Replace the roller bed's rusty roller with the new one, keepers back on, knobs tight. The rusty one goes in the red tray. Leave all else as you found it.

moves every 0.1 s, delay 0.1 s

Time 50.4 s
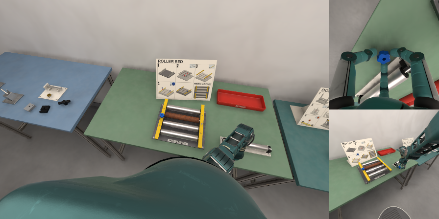C556 R591710313501598518506482598038t500471652i523513652m476514651e543630280

R490478506505508491500t500487500m488507501
R483477508509513488500
R476478511516517486500
R471480513522520485500
R466480516528523488500
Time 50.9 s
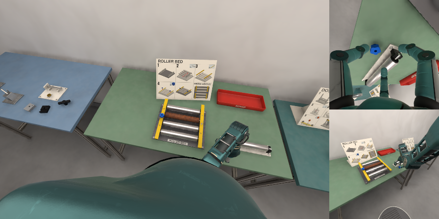C556 R585699317522593529520466592075t500454653i539523653m460523653e528641270

R460477521536526495500
R455474524539527505500
R453474526535525519500
R452476529530522530500
R452480530526521536500
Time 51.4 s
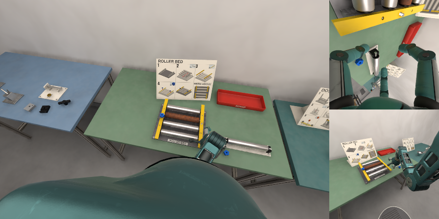C556 R564685330545566560556427540075t500454653i540523653m460523653e508649252

R451484531523521539500
R449488531520522541500
R447492531518522543500
R447497531516522544500
R450502530509523543500
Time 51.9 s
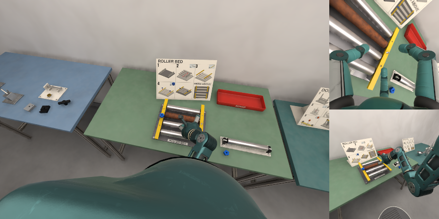C556 R536677346526565571597480483075t500454653i540523653m460523653e503649248

R456505527496522538500
R462507525484520532500
R470506522476519523500
R474506520470518516500
R473507520465521512500
